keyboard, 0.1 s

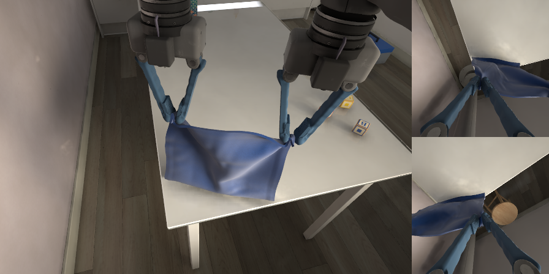R 153 297 266, -3 100 -7, 98 2 -21, 7. L -49 297 310, 0 100 -7, 98 -1 -21, 4. Camera 1290, 2 76 65, 100 -2 0

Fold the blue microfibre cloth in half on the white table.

R> d4 f10 w17 i1 x1 L> d4 f10 w17 i1 x4
